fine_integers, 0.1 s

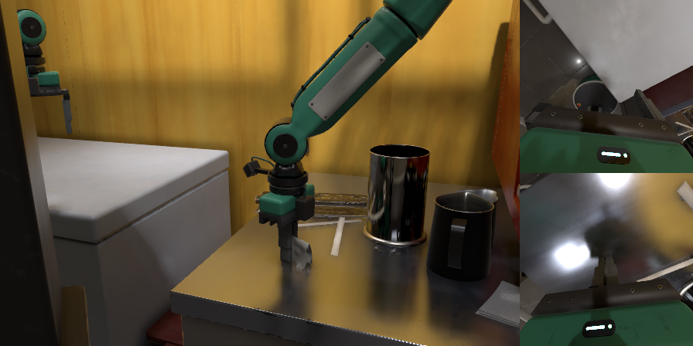R 222 -425 12, 0 0 -100, 53 -85 0, 3. L 616 -25 211, 0 0 -100, 0 -100 0, 110. Camera -444 -104 376, 89 -36 -27, -38 -92 -2
22192,-42500,1210,30211,8595,34,288,61576,-2458,21072,-31394,-21,38,11000

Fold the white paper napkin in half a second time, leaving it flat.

22275,-42478,1227,30231,8609,-1,4288,61573,-2460,21069,-31402,-22,29,11000
